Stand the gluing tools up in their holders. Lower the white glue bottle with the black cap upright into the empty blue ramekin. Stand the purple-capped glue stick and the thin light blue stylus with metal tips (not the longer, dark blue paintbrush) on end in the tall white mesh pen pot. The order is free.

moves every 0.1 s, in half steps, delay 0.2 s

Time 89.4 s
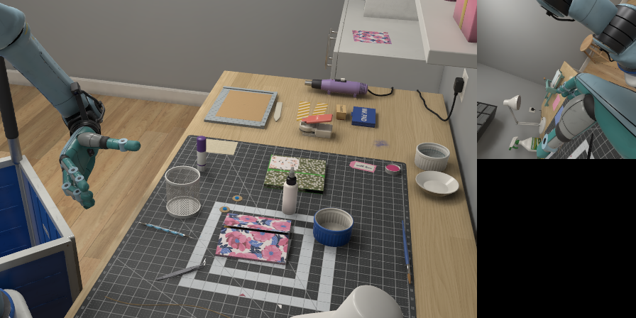C530 R438646487579492439442525422114t518487647i525624648m505625649r485625645l467623622e376565485

hold
Rm500498500
Ri497500500m500477498r500488501l500497501
Ri495500500m500448482r500451492l502474508
Ri494500499m502435454r502430465l507437495
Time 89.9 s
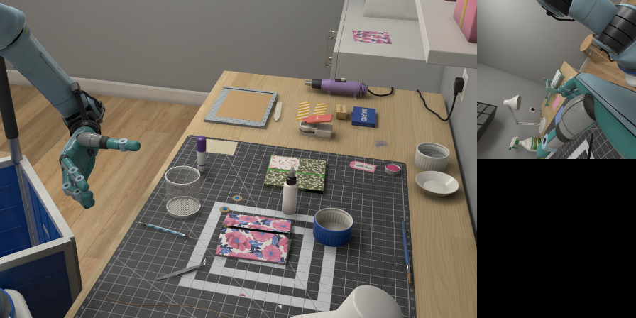C530 R438646487579492439442525422114t518487647i524624648m505619649r485623645l467622623e376565485

Rm503453449r503440437l509428462
Rm502480463r503472444l505454445
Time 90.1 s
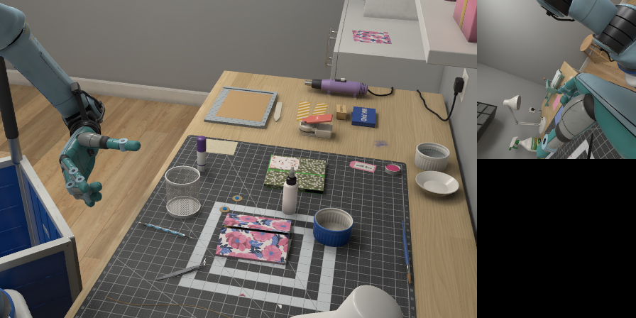C530 R438646487579492439442525422092t518487647i520622649m505572630r485576635l469593630e376565485

Rl502487455
Rm500498492l500502484
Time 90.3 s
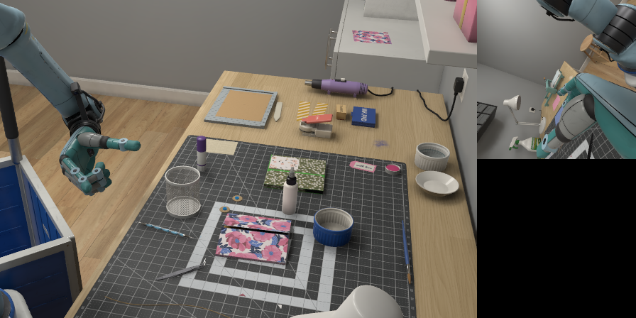C530 R438646487579492439442525422082t518487647i519620649m507554601r488549597l474549604e376565485

Ri499501500m500500495r500500498l501501494
R507500503504502498500t500503501i499498500l501500497
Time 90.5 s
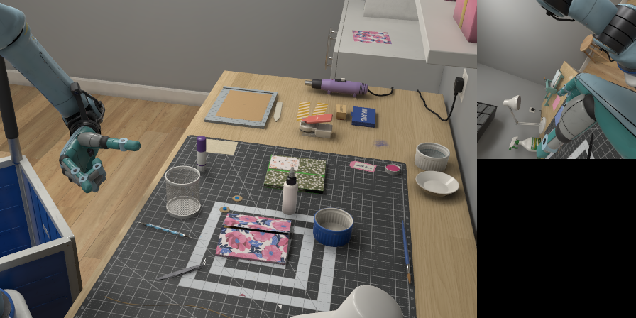C530 R438646487579492439442525422081t518487647i519619649m507552592r488548580l474547574e376565485

R518502510513506497500t500507501i500494500
R532504518522512495500t500510501i500491500
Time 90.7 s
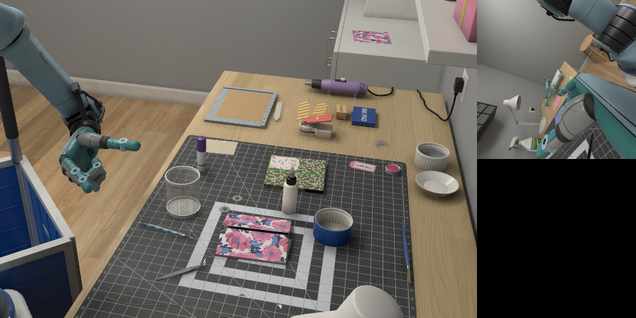C530 R438646487579492439442525422081t518487647i518619649m507552589r488548579l475547573e376565485

R545506524530518491500t500511500i500490499
R554508529536522491500t500510500i500490500
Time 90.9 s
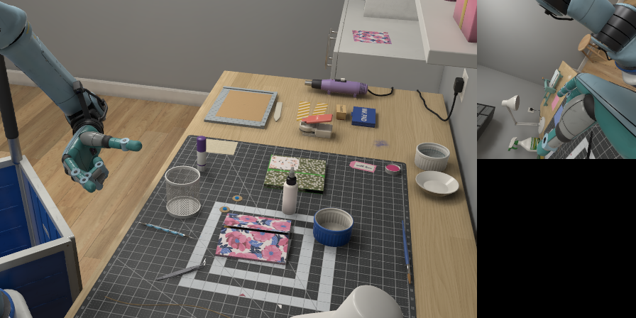C530 R440647488577494436441530425071t518494648i518613650m507552589r488548579l475547571e377565485

R560508531540522489500t500511500i500490500
R562508532542522490500t500511500i500490500
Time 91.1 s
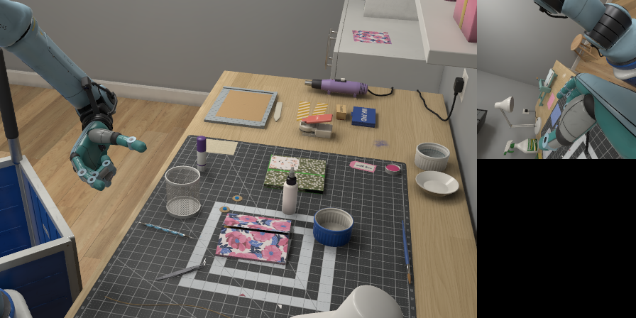C530 R444647490573498431437538432061t518501648i518606649m507552589r488548579l475547571e379565486

R563508533542522490500t500511500i500489500
R563508533542524490500t500510500i500489500
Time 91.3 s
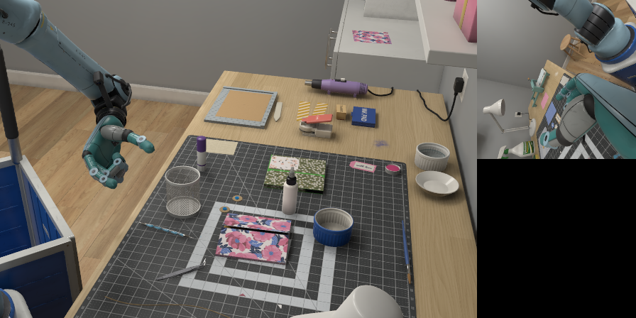C530 R447648492569502428435545439053t518506648i518601649m507552589r488548579l475547571e381565486

R563508530543524488500t500510500i500489500
R563508530543522488500t500510500i500495500
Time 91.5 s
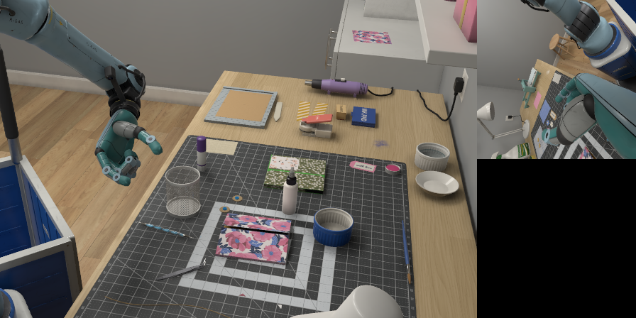C530 R452649494564509424433554449043t518512648i518595649m507552589r488548579l475547571e383566487

R561506529543522488500t500510500i500495500
R563506530543522488500t500504499i500493499m500500499r500500499l500500499
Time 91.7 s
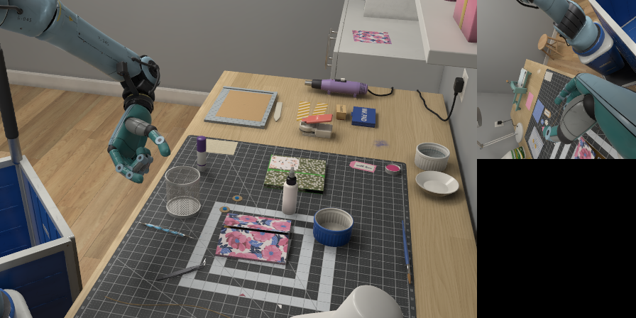C530 R458650497558518421431563464032t518520648i518588649m507552589r488548579l475547571e387566487

R563506530543522488500t501517496i502477495m500500496r500500497l500500497
R561506529541522487500t499500500i500499500m501500500r501500500l500499500
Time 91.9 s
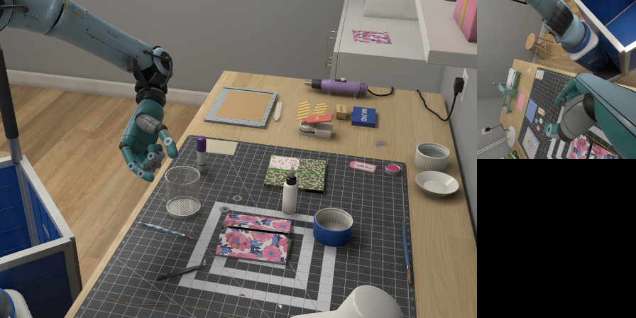C530 R463652499554526420431569476026t518525648i518585649m507552588r488548579l475547571e389567487

R563508528540522489500t500503500i500499500m500500501r500500501l500500501
R563508528542524490500t499494502i498512502
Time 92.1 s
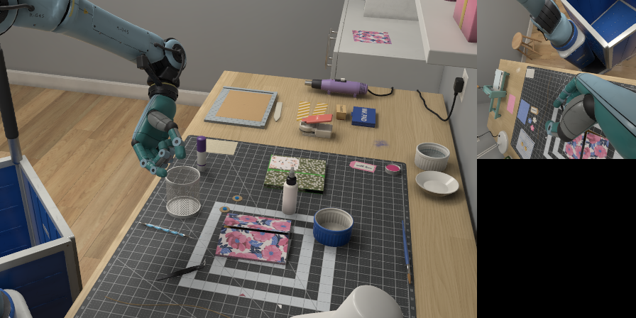C530 R468652502549533420433573489012t518533646i519573647m507552586r488548577l475546569e391567487

R563506528543524488500
R561506526543522488500i499505501
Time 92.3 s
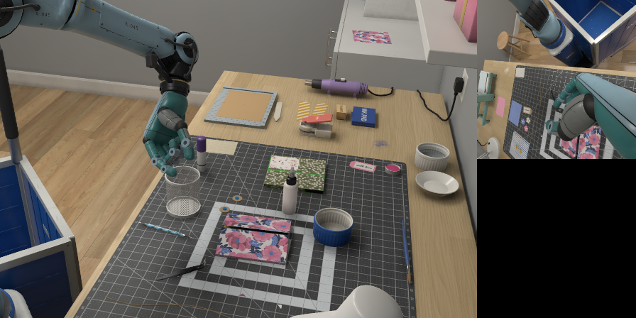C530 R473653504545541420434575502019t518529647i519580648m507552588r488548579l474546571e393567487

R561506526543522488500
R559508525543522488500
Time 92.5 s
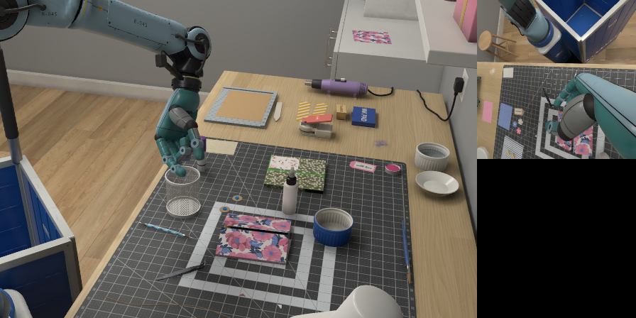C530 R476654506542547422437576512023t517527648i518584649m507552588r488548579l474547571e395567486

R561508526543524488500
R561508526543524488500
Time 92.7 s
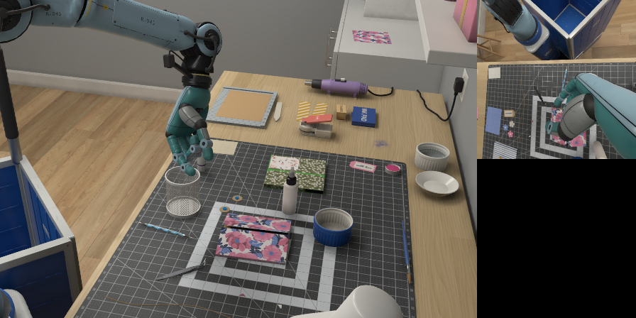C530 R481655508538554425440576525024t517527648i518585649m507552588r488548579l474547571e397568486

R559508525543524488500
R559508525543522488500
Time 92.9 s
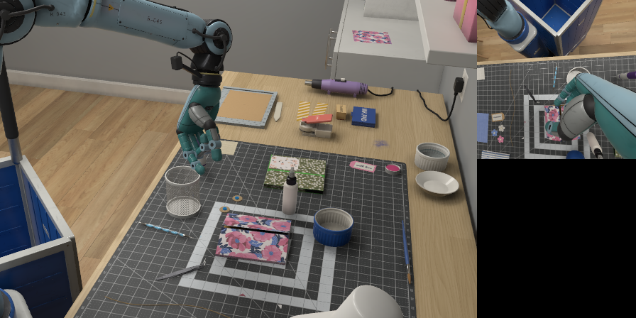C530 R486656511535562430445574538024t517527648i518585650m507552588r488548579l474547571e399568485

R561508524541522487500
R561508524543522486500
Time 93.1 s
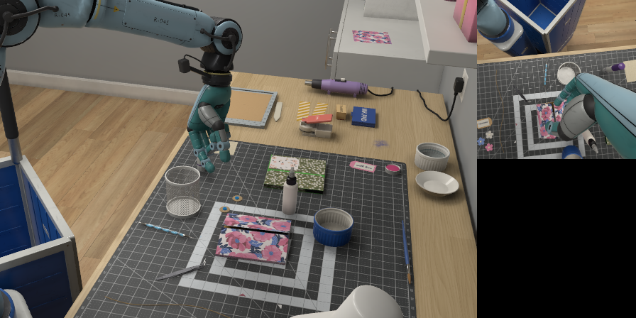C530 R491657513532569435450571550024t517527648i518585650m507552588r488548579l474547571e401568484

R558510524544524487500
R558510524543524488500
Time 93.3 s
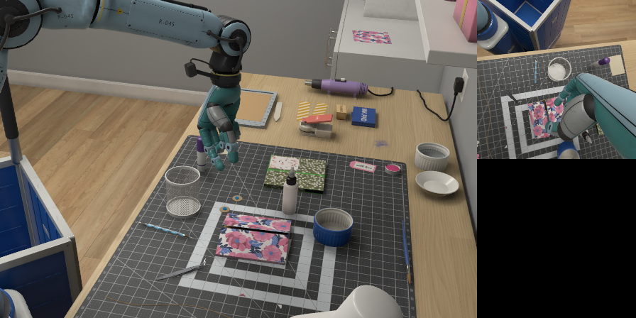C530 R497658516531576443457565563024t517527648i518585650m507552588r488548579l474547571e403569482

R558510524543524488500
R558512524543522488500
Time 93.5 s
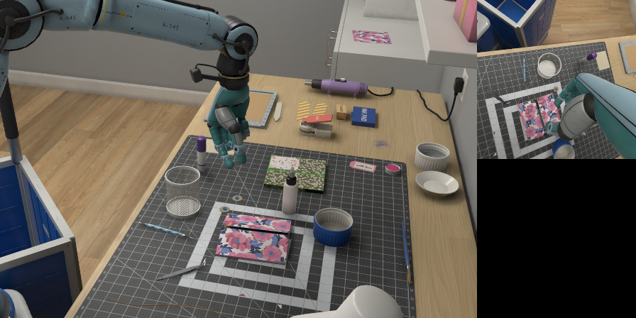C530 R501659518529582450464558573024t517527648i518585650m507552588r488548579l474547571e404569480

R559512522544522487500
R558512521544524487500
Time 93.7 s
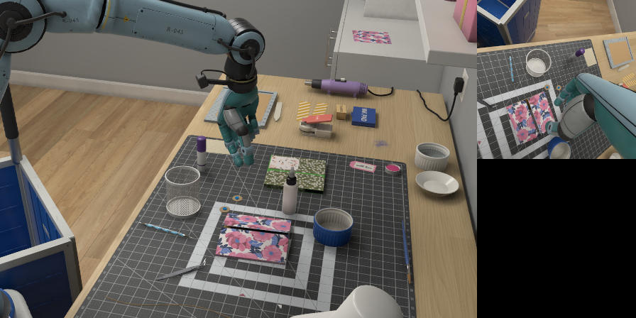C530 R505660520529585456469552580024t517527648i518585650m507552588r488548579l474547571e405569480

R558512521543524488500
R556512523543524488500
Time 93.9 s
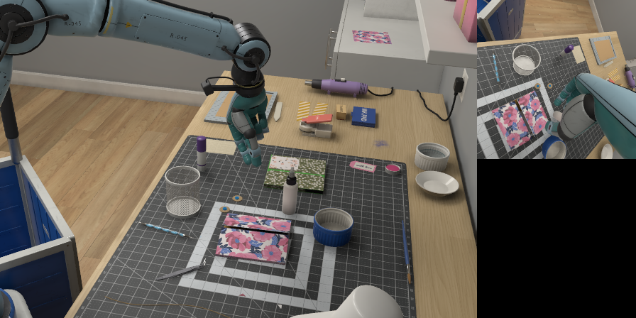C530 R511661523529590467478540589024t517527648i518585650m507552588r488548579l474547571e407570478

R556514523541522487500
R555514521541522487500
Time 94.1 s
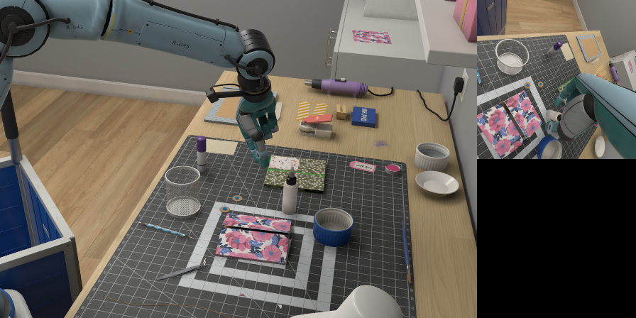C530 R516662525530592475485530594024t517527648i518585650m507552588r488548579l474547571e409570476

R552514522541522487500
R546512519537520489500
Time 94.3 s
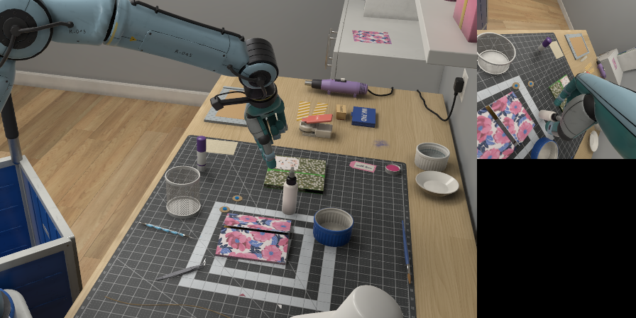C530 R520663528532593484492520598024t517527648i518585650m507552588r488548579l474547571e410571475

R537510515530516491500
R525508510521512494500
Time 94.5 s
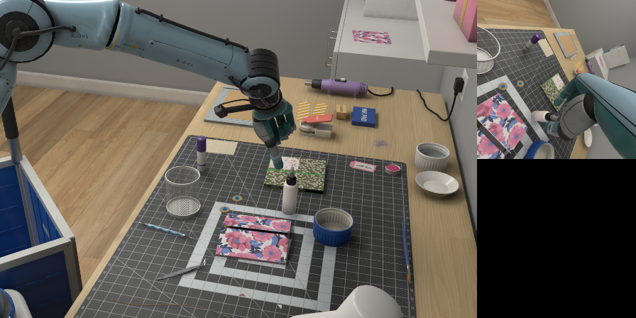C530 R524664529533594490497512599024t517527648i518585650m507552588r488548579l474547571e411571475

hold
hold
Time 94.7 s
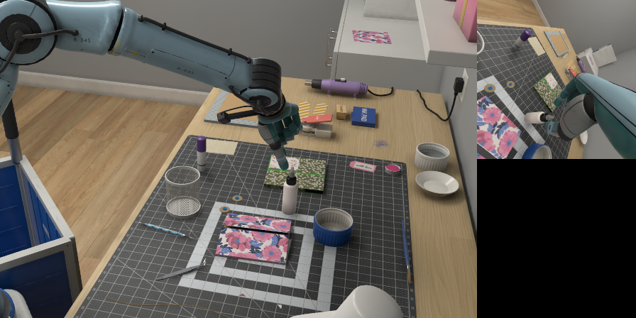C530 R527665531535594496502503600024t517527648i518585650m507552588r488548579l474547571e412572474

hold
hold
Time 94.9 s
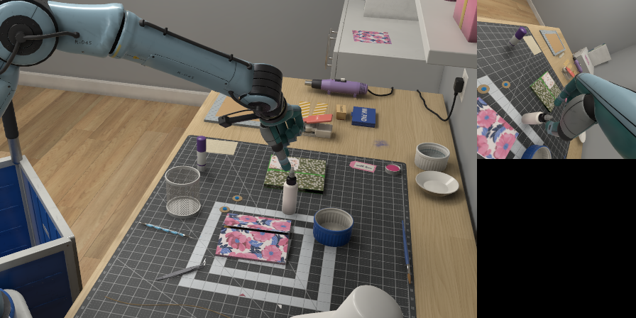C530 R528665531536593498504500600024t517527648i518585650m507552588r488548579l474547571e412572474

R500502500
R506518499
R513536500
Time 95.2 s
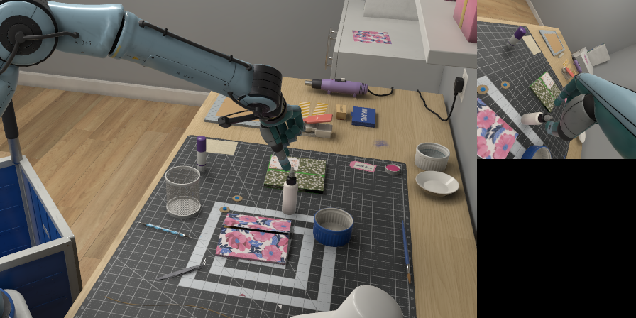C530 R528665531536593498504500600024t517527648i518585650m507552588r488548579l474547571e412572474

R518556500
R520564501t500503500i500497500
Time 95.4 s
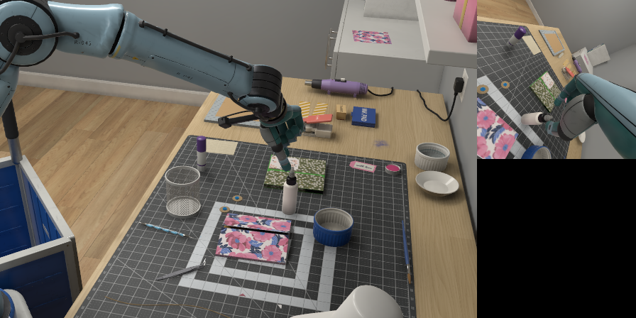C530 R528666531536593498504500600024t517527648i518585650m507552588r488548579l474547571e413573474

R517558501t500506500i500494500
R516546500t500506500i500494500
